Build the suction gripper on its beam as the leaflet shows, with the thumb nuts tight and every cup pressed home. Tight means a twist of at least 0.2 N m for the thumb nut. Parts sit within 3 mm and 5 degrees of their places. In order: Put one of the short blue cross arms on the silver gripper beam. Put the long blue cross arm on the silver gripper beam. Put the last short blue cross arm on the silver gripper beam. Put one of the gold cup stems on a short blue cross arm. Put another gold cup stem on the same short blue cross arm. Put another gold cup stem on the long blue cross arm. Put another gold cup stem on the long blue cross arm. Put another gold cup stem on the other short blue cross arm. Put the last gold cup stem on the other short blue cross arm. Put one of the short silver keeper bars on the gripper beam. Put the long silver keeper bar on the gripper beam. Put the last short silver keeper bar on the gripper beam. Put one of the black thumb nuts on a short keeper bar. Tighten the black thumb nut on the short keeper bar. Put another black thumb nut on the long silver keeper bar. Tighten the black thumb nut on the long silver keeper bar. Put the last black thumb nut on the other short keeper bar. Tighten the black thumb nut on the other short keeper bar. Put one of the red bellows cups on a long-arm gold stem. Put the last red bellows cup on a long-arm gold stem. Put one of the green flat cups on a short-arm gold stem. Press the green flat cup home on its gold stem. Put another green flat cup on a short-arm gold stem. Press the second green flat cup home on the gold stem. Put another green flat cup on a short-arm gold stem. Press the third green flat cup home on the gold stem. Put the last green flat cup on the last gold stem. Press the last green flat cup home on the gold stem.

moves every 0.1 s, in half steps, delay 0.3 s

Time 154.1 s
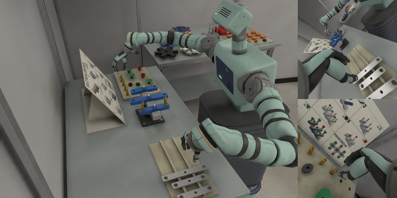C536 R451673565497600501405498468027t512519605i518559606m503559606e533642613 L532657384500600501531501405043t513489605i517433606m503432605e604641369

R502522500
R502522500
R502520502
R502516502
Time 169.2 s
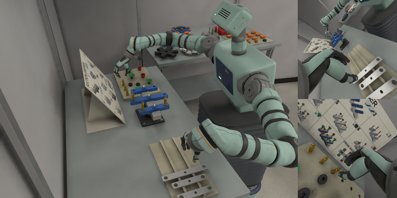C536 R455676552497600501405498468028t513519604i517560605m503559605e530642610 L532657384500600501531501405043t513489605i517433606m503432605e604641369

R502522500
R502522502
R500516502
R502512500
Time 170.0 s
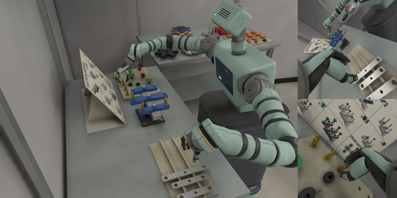C536 R455685552497600501405498468028t513519604i517560605m503559605e531647610 L532657384500600501531501405043t513489605i517433606m503432605e604641369

hold
Rt500505501i501497501m500496501
hold
Rt500506501i501497501
Rt501508499i500497500m500496500
Rt501507499i500496500m500496500
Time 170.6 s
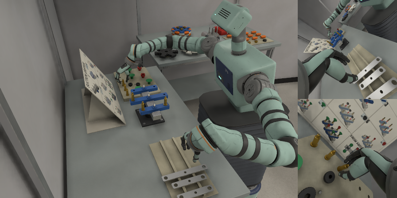C536 R455685552497600501405498468025t513521605i518559606m503558606e531647610 L532657384500600501531501405043t513489605i517433606m503432605e604641369

Ri500496500m500496500
Rt500503500i500496500m500495500
Ri499495499m500496499
hold
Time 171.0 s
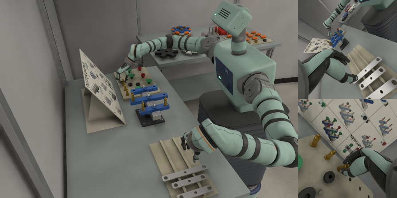C536 R455685552497600501405498468012t514529605i518555606m503553606e531647610 L532657384500600501531501405043t513489605i517433606m503432605e604641369

Ri499495499
Rt500503499i500494498
Rt499503499i500494498m501499500
Ri500493498
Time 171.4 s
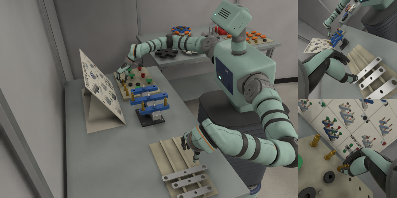C536 R455685552497600501405498468008t514529605i518551606m503549605e531647610 L532657384500600501531501405043t513489605i517433606m503432605e604641369

Rt499505498m500499500
hold
R502498500
hold
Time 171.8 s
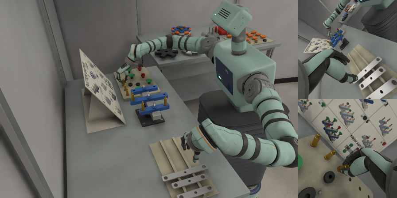C536 R455685552497600501405498468007t512529605i518548605m504548605e531647610 L532657384500600501531501405043t513489605i517433606m503432605e604641369

hold
R502490500
R502486500
R502482500
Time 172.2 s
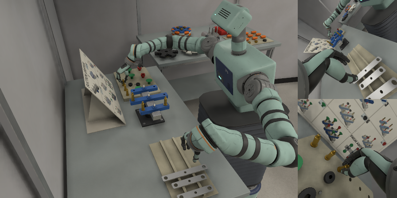C536 R455686552497600501405498468006t511529604i518548605m503548605e531647610 L532657384500600501531501405043t513489605i517433606m503432605e604641369

R502482502
R502480502
R502478502
R502470502
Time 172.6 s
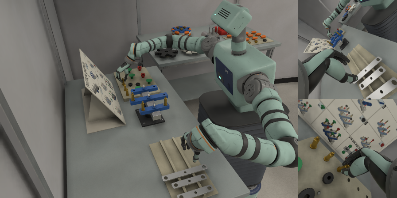C536 R455683552497600501405498468006t511529604i518548605m503548606e531646610 L532657384500600501531501405043t513489605i517433606m503432605e604641369

R502462500
R502450500
R502438502
R504426502
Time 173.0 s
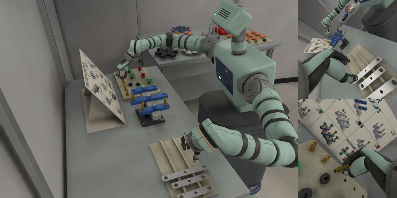C536 R455677552497600501405498468006t511529604i518548605m503548606e530643610 L532657384500600501531501405043t513489605i517433606m503432605e604641369

R506418500
R510412494
R518414486
R531424469
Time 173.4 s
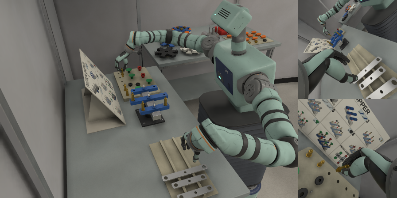C536 R456664552497600501405498468006t511529604i518548605m503548606e530638610 L532657384500600501531501405043t513489605i517433606m503432605e604641369

R545438453
R557460442
R564478436
R566488434
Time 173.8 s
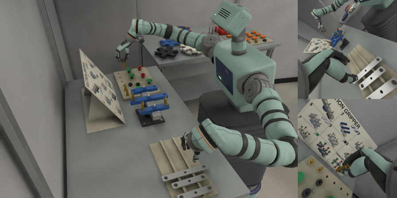C536 R462646545497600501405498468006t511529604i518548605m503548606e527628606 L532657384500600501531501405043t513489605i517433606m503432605e604641369

R568494432
R570496432
R570494430
R570494428
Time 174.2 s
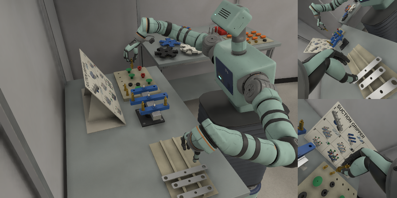C536 R476643530497600501405497468006t511529604i518548605m503548606e525623601 L532658384500600501531501405043t513489605i517433606m503432605e604641369

R570494426502500498500
R570494428
R568494430e482470432
R568492430e484472428
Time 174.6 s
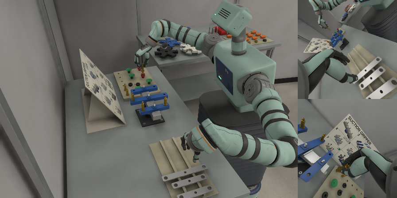C536 R489643516497600502405498468006t511529604i518548605m503548606e522618595 L532658384500600501531501405043t513489605i517433606m503432605e604641369

R566492432e490468426
R562498438e496470430
R555506449e498478438
R537524467e493502458
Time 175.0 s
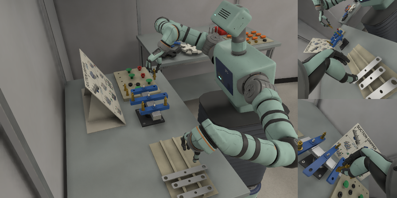C536 R506642498497600503405498469006t511529604i518548605m503548606e518608575 L532658384500600501531501405043t513489605i517433606m503432605e604641369

R518536486e489520478
R506538500
R502532504
R502520502
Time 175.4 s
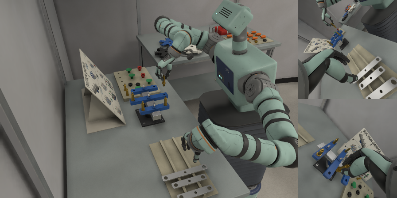C536 R514647489497600503405498468006t511529604i518548605m503548606e517606566 L532658383500600501531501405043t513489605i517433606m503432605e604641369

R504516502
R504512502
R502510502
hold
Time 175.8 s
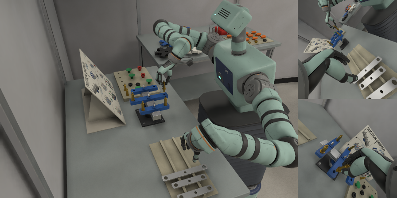C536 R514653489498600502405499468006t511529604i518548605m503548606e516609565 L532657384500600501531501405043t513489605i517433606m503432605e604641369

hold
R502498502
hold
R502496502
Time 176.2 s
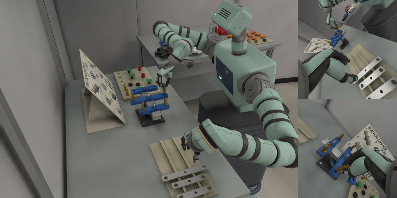C536 R514655489498600502405499468006t511529604i518548605m503548606e515611565 L532658384500600501531501405043t513489605i517433606m503432605e604641369

hold
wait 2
R502498504500500502500
hold
R502500502500500504500
